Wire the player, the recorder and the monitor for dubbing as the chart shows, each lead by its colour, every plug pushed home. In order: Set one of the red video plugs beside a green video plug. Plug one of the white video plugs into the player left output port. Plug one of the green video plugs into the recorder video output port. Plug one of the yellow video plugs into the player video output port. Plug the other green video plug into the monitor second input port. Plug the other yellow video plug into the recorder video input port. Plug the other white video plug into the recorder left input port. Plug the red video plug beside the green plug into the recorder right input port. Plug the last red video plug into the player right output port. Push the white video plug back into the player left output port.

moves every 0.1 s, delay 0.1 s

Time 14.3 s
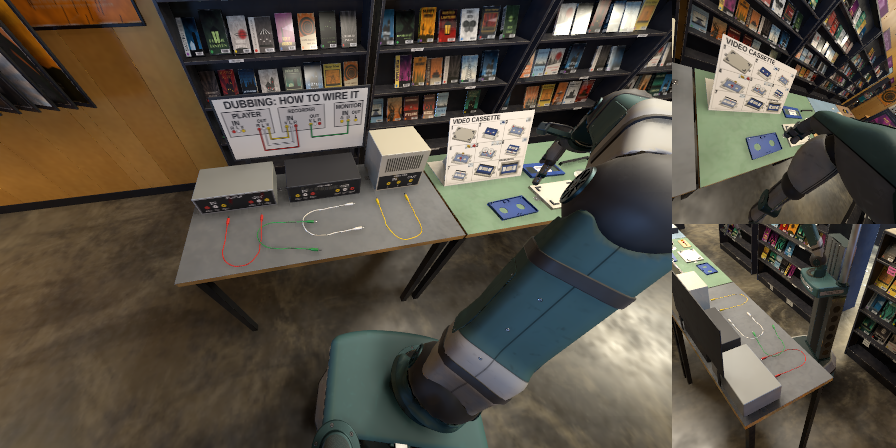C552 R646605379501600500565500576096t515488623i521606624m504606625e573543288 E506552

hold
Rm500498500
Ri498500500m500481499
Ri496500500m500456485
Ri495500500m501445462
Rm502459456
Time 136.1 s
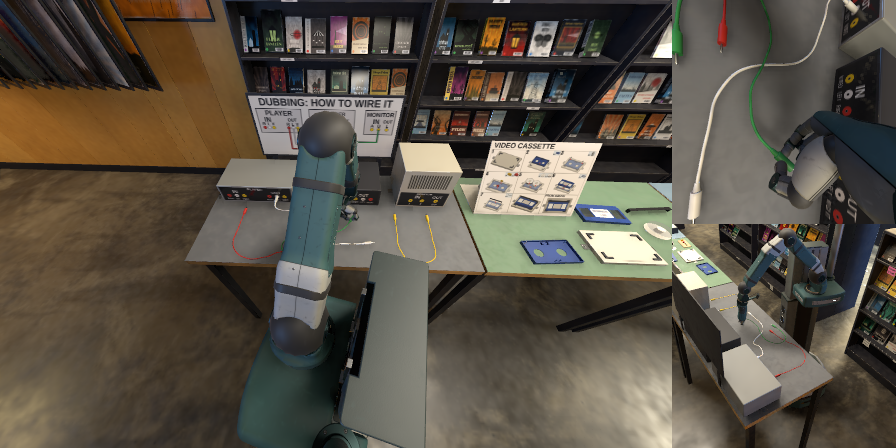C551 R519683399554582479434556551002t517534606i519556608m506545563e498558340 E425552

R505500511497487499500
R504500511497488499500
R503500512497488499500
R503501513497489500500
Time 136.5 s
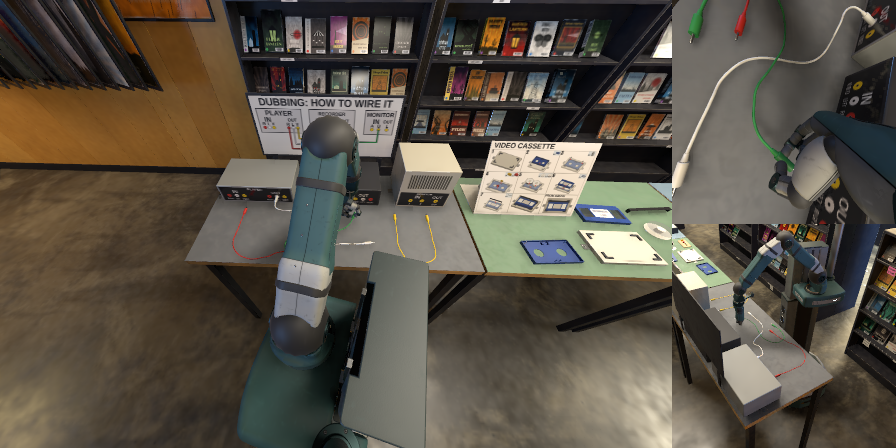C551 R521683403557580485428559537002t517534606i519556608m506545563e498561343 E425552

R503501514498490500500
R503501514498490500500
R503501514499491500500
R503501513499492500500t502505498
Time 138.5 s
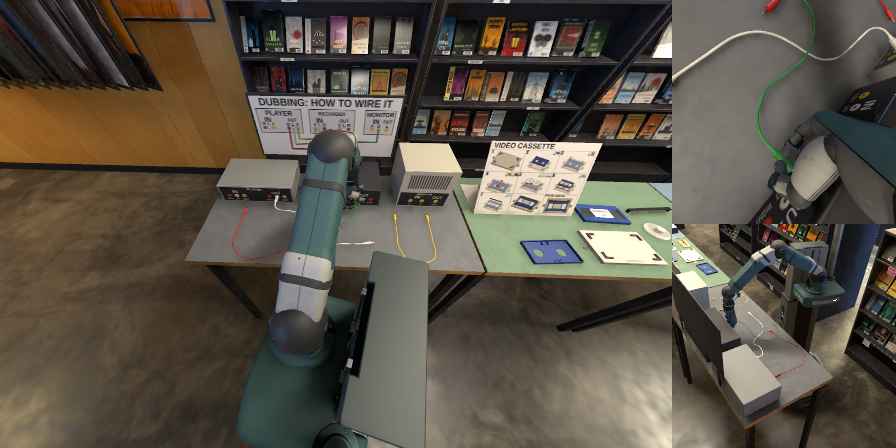C551 R524684420561579505421561500002t519534607i519556608m506545563e499572352 E425552

R500500503500496500500
R500500503500497500500
R501500503
hold
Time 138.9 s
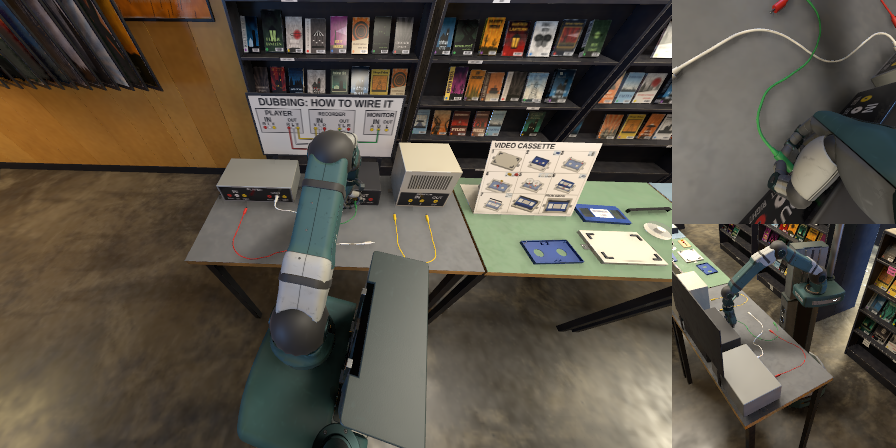C551 R524684421561579509421561495002t519534607i519556608m506545563e499573352 E425552

hold
hold
R499499500t501506497i501494497
Rt501507497
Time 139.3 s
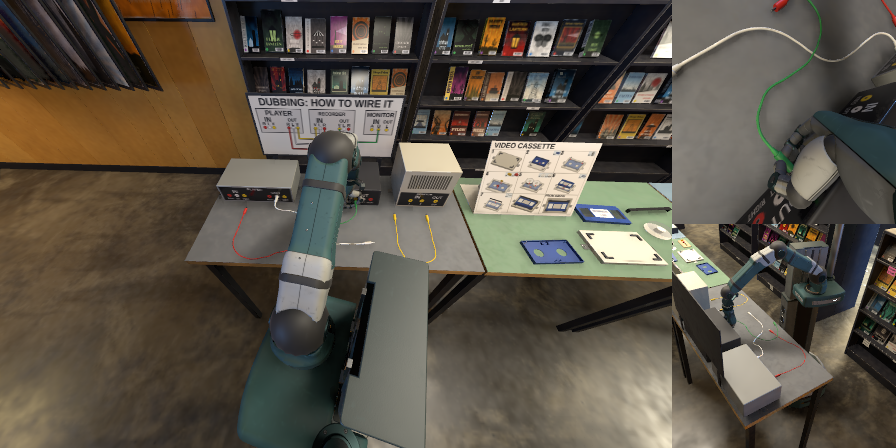C551 R524684422561579509421561494002t519534607i519556608m506545563e499573352 E425552

R499499501i501493497
R500499502
hold
R500500502
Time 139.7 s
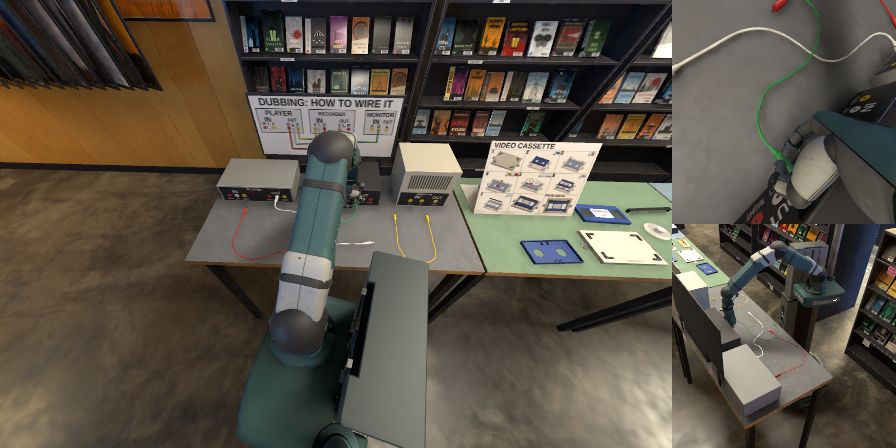C551 R524684422561579509421561495001t519534606i519556608m506545563e499573352 E425552

R500500502
R500500502
R500500502
hold
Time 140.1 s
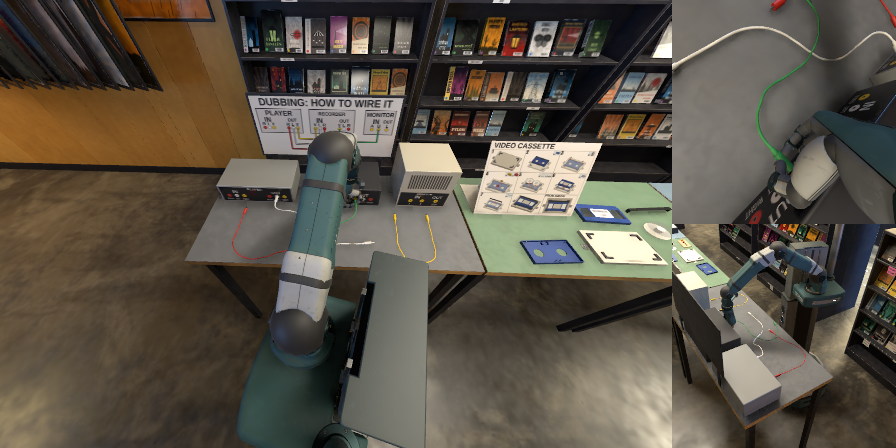C551 R524684423561579509421561494001t519534606i519555608m506545563e499574353 E425552

hold
hold
R500499501502499500500
R500499501503499499500t500508497i501493496
R500499501504499499500
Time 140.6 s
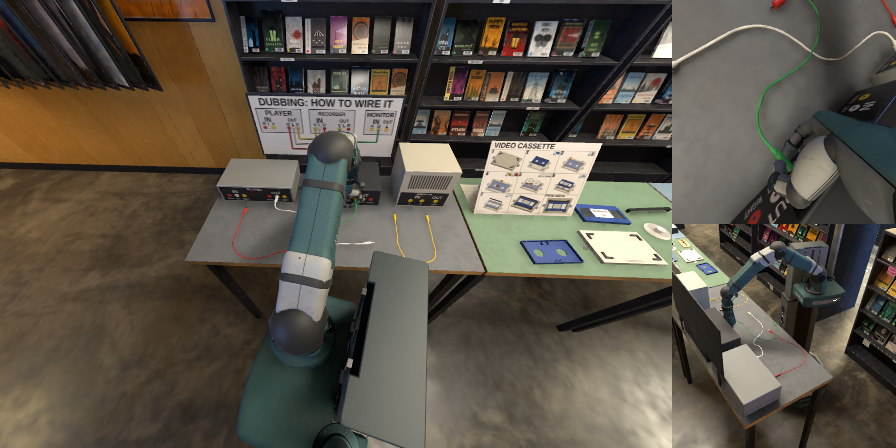C551 R524684423561579511421561495001t519534606i519555608m506545563e499573353 E425552

R500498501504499499500
R500498501505499499500
R499499501506498498500
R499499502507497498500
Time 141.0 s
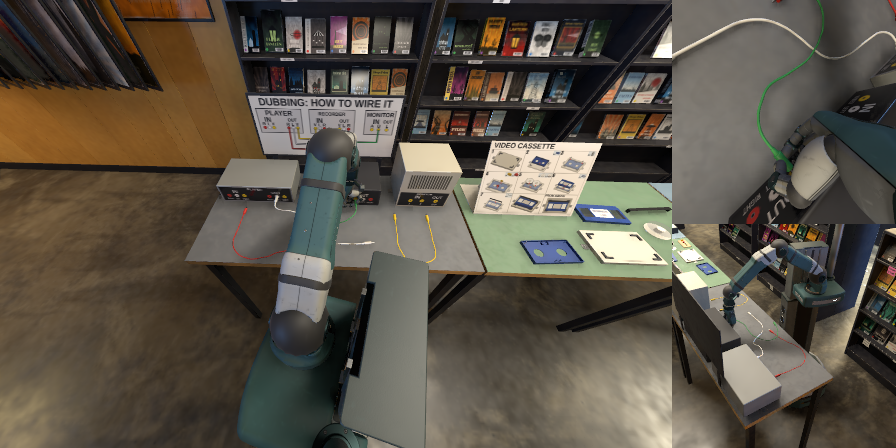C551 R524683423562577516422563498001t519534607i519556608m506545563e499571351 E425552

R500499502507496498500
R500499502506496498500
R500499501506496498500
R500499502506497498500
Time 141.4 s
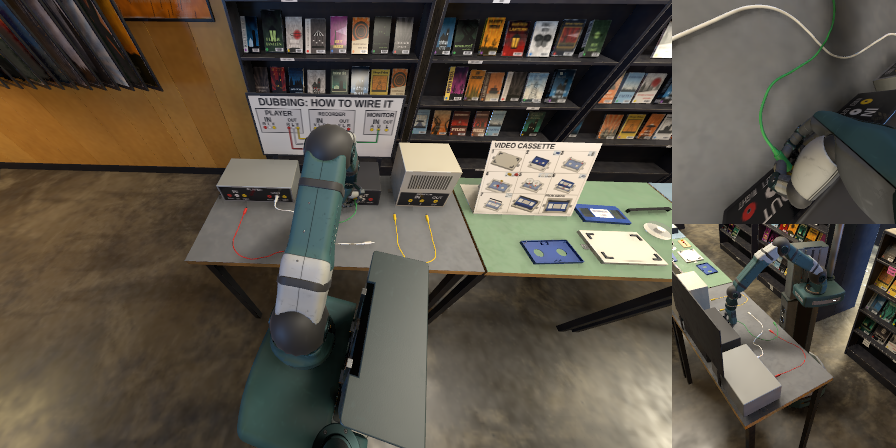C551 R524683424563573526424565499001t519534607i519556608m506545563e498568349 E425552

R500499502505498498500
R500500503504498499500
R500499503503498499500
R499499503502499499500
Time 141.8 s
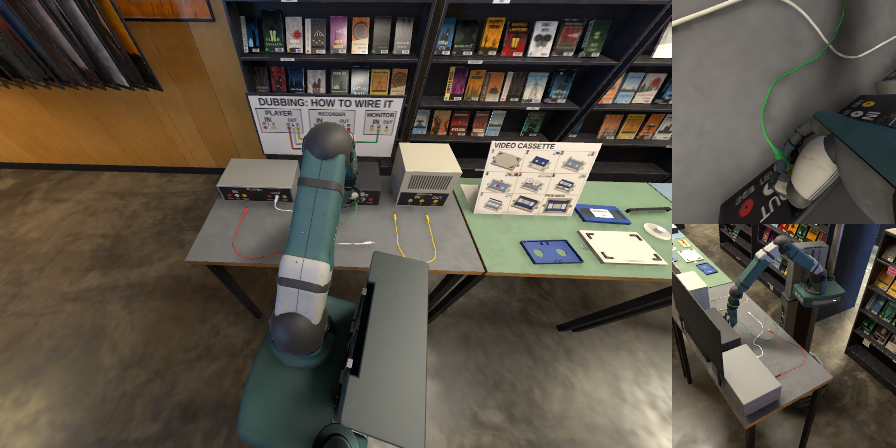C551 R524683425563570533426567501001t519535607i519556608m506545563e498566348 E425552

R500499503502499499500
hold
hold
hold
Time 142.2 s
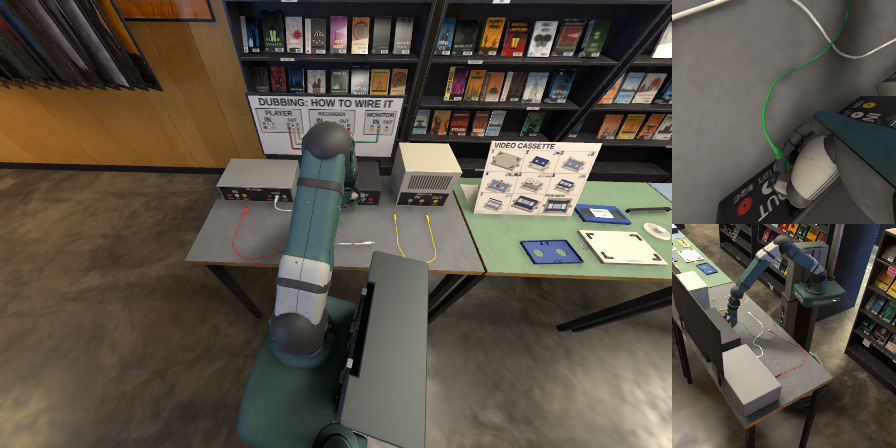C551 R524683425563569536426567501001t519535607i519556608m506545563e498566347 E425552

hold
R500499503
R500499504
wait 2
R500500503
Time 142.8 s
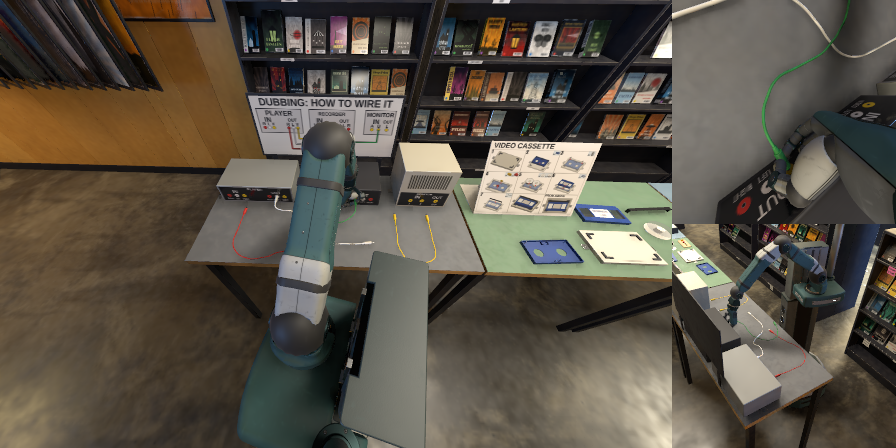C551 R524683426563569536426567501001t519535606i519556608m506545563e498566348 E425552

hold
hold
R500499503
Rt499504498i501495497
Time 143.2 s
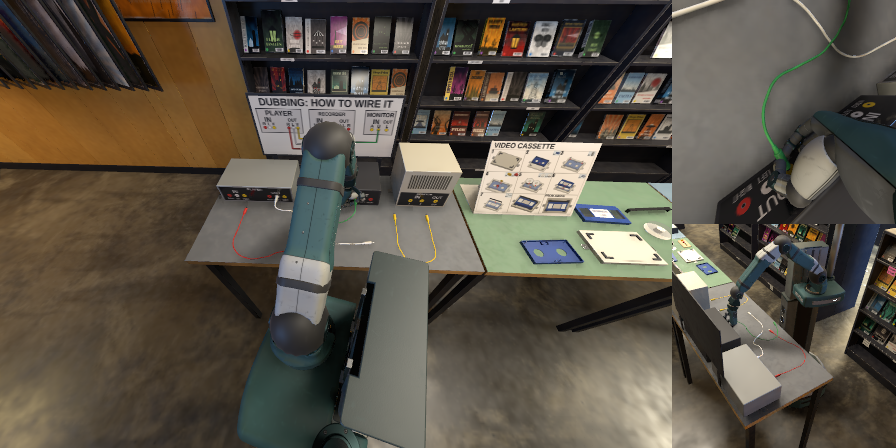C551 R524683426563569536426567501001t520535606i519556608m506545563e498566348 E425552

Rt500501500i500499500
Rt500498500i500502500
Rt500496501i499504500
Rt500496501
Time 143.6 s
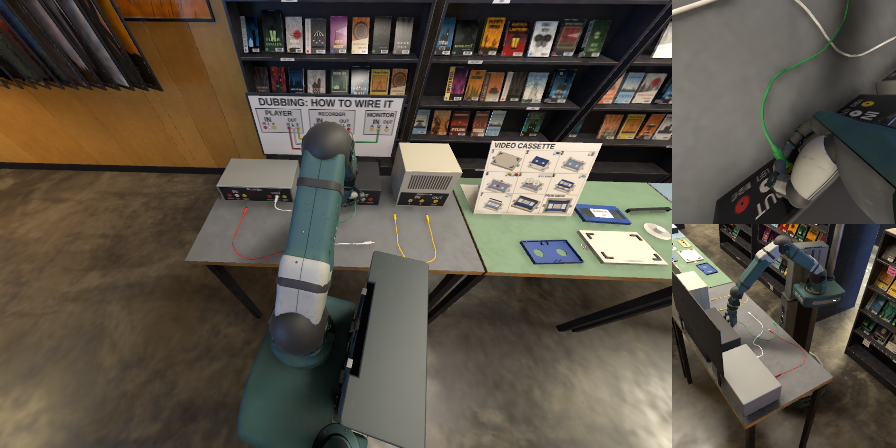C551 R524683426563568536426567502003t520533607i519558609m506545563e497566347 E425552

Rt500497500i500502500
Rt499501499i500503499m500499505
Ri500502499m500499506
Rt498501500m500500506
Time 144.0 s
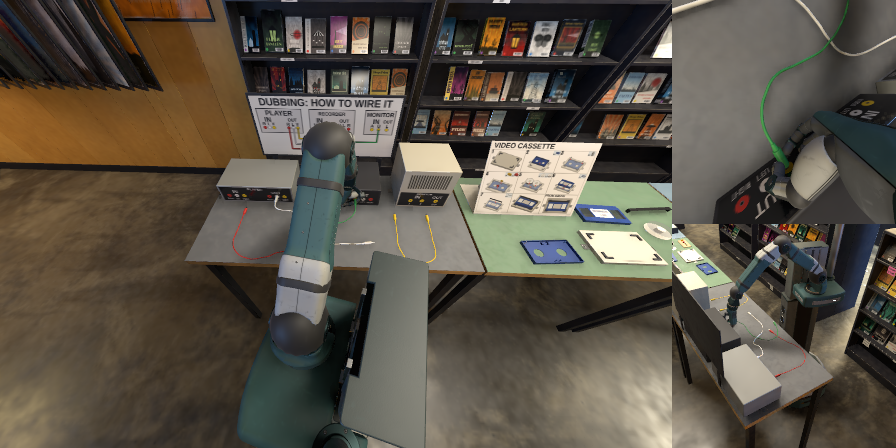C551 R524683426563569536426567502007t519531607i518561608m506544565e497566347 E425552

Rt499500500m500500506
R500500499501500500500t499500500m500499505
R500500497502499499500m500499504
R499500496503498499500
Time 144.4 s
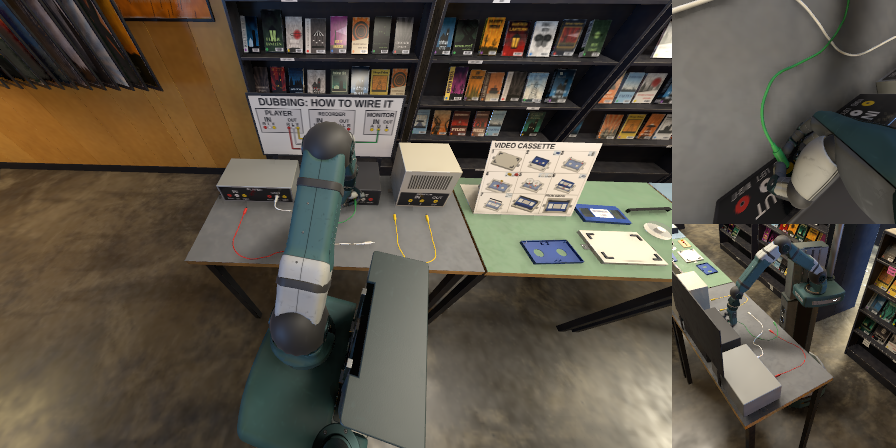C551 R524683426564568536426568502006t518532606i518562608m506544573e497566347 E425552

R499500494504497498500
R499500493506496497500
R499500492507495496500
R499500492507494496500
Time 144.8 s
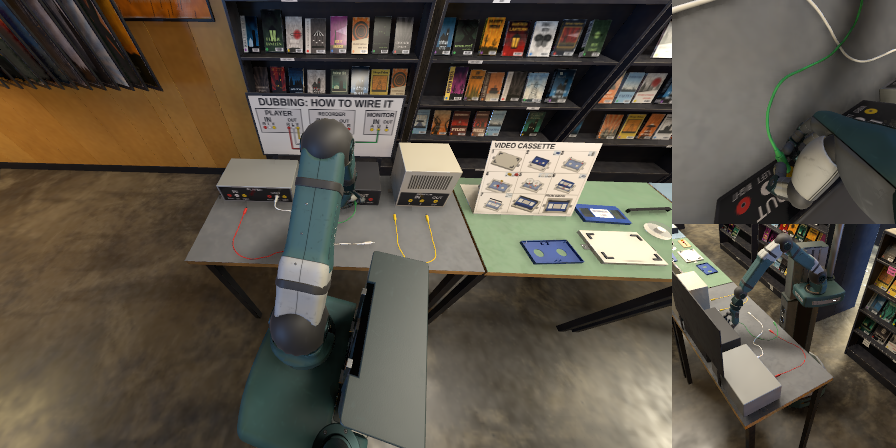C551 R523683424564563544428570503006t518532606i518562608m506543574e497563345 E425552

R500500492506494496500
R500500494505495496500
R500500495504496497500
R499500497503497498500
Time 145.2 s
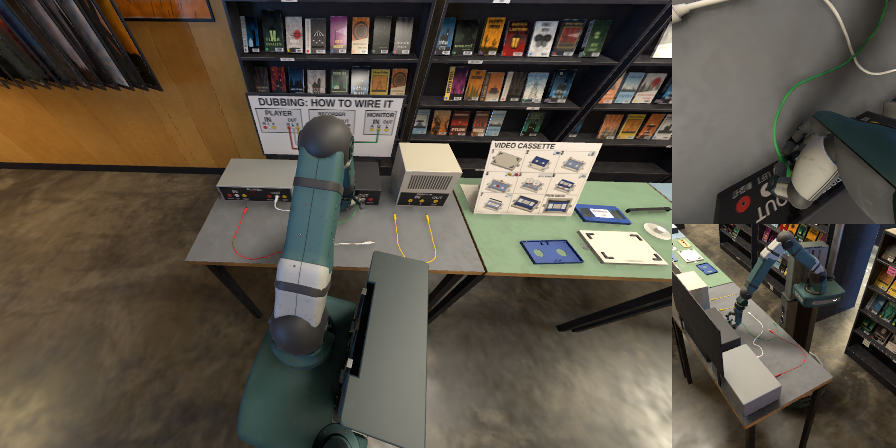C551 R523682422563556554432573504006t518532606i518562608m506543574e497561343 E425552

R500500498501498499500
hold
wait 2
Rt500505500i500495500
R500500499
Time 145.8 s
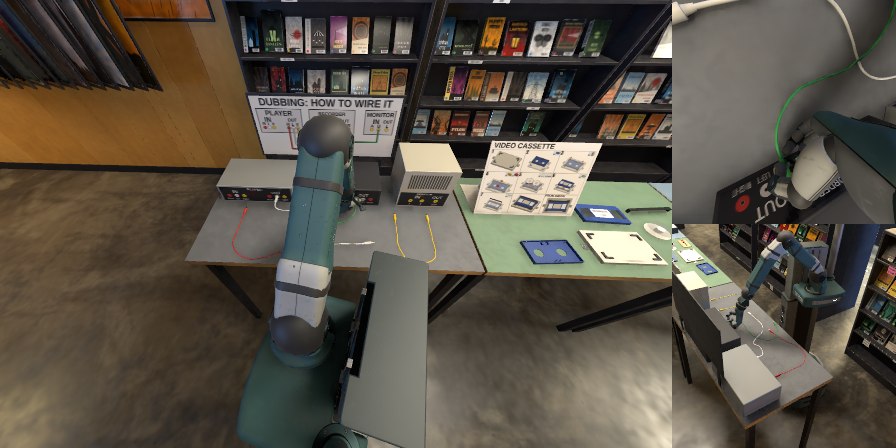C551 R523682421563554556433574503006t518532606i518562608m506543574e497560342 E425552

Ri500495500
Rt500497500i501495500
Ri500495500
Ri500495500
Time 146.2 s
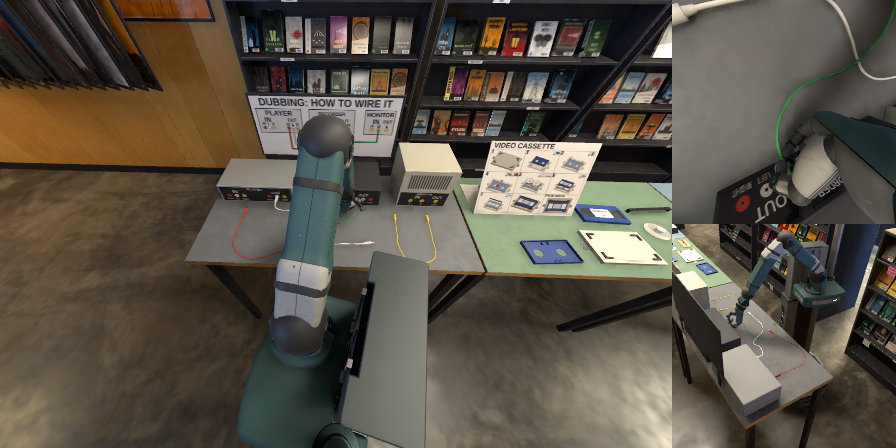C551 R523682421563554556433574503000t517535607i519557608m506543574e497560342 E425552

Rt500500499i500499499
Rt500504498i500498498m500500499
Rt501506498i501496497m500500497
Rt501506498i501496497
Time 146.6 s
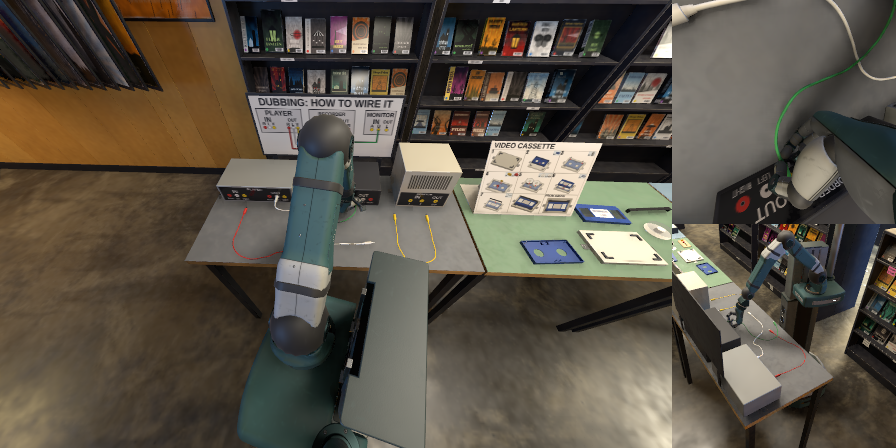C551 R523682421563554556433574503001t518533606i519554608m506543574e497560342 E425552

Rt501506498i501494497m500500497
R500500501m500500497
R500500502t500506497m500500497
R500500503t500507497m500500497
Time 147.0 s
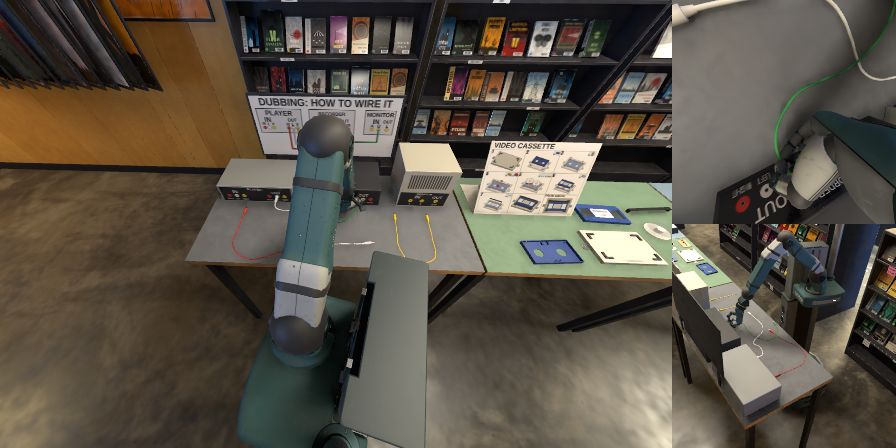C551 R523682421563554556433574503000t518535606i519553607m507544570e497560342 E425552

R500500504m500500497
R500500505
Rm500500497
R501500505
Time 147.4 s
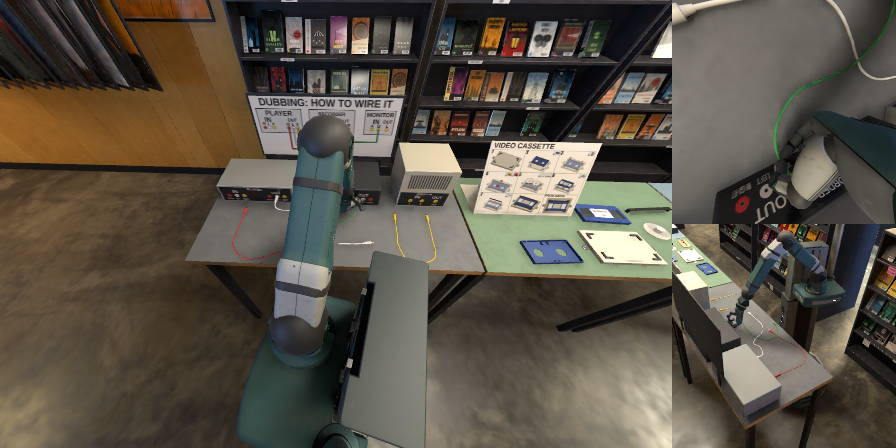C551 R523683421563554556433574503000t519535606i519553607m507544566e497560343 E425552

R501500506
R501500506m500501498
R501500507
hold
